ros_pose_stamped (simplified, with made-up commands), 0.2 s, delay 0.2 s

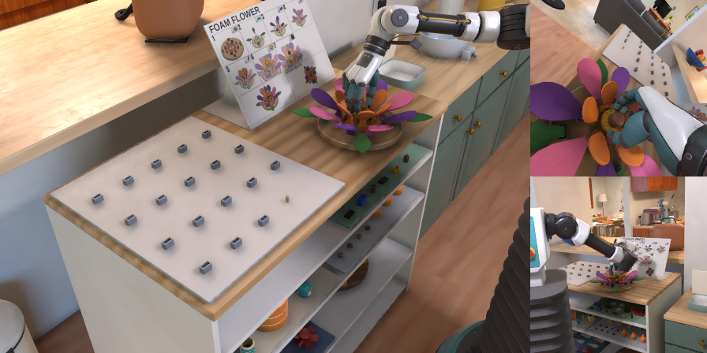R 446 -461 75, -1 -1 -100, 75 66 -1, 41, tips 15 19 124, 24 75 125, 6 74 125, -10 40 66, -21 39 60. Base. Camera 796 781 774, -6 -80 -59, -100 8 -2
pose: {position: {x: 0.4456, y: -0.4614, z: 0.0750}, orientation: {x: -0.410, y: -0.912, z: 0.005, w: 0.002}}
gripper: {position: 0.0411}
thumb: {thumb_x: 0.0152, thumb_y: 0.0189, thumb_z: 0.1244}
index: {index_x: 0.0241, index_y: 0.0754, index_z: 0.1254}
middle: {middle_x: 0.0062, middle_y: 0.0745, middle_z: 0.1253}
ring: {ring_x: -0.0097, ring_y: 0.0401, ring_z: 0.0658}
little: {little_x: -0.0210, little_y: 0.0389, little_z: 0.0599}
base: {forward: 0.0000, left: 0.0000, turn_left: 0.000}

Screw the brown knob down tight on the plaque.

pose: {position: {x: 0.4479, y: -0.4598, z: 0.0746}, orientation: {x: -0.131, y: -0.991, z: -0.002, w: 0.002}}
gripper: {position: 0.0409}
thumb: {thumb_x: 0.0156, thumb_y: 0.0184, thumb_z: 0.1244}
index: {index_x: 0.0241, index_y: 0.0753, index_z: 0.1253}
middle: {middle_x: 0.0063, middle_y: 0.0744, middle_z: 0.1253}
ring: {ring_x: -0.0097, ring_y: 0.0402, ring_z: 0.0658}
little: {little_x: -0.0211, little_y: 0.0390, little_z: 0.0595}
base: {forward: 0.0000, left: -0.0001, turn_left: 0.000}
